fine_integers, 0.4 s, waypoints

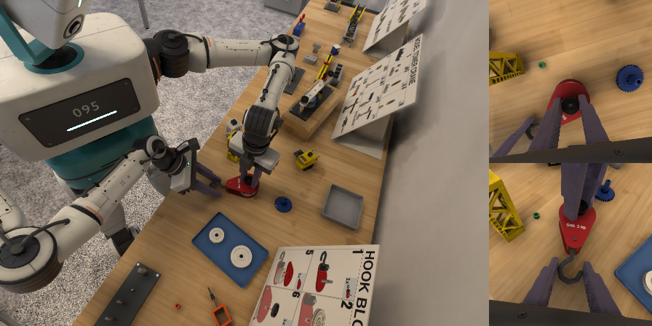R 297 207 19, 33 51 -79, 84 -54 0, 42. L 351 291 57, 0 0 -100, 94 33 0, 29. Base. Camera 617 3 725, -40 39 -83, 61 79 8
29740,20733,1944,-23841,-12976,-8034,4216,35067,29136,5732,18170,25602,57,2879,0,0,0

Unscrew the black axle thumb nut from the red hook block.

29687,20714,1990,-23852,-12976,-8032,3434,35076,29125,5575,18197,25567,-36,3979,-2,-2,-2
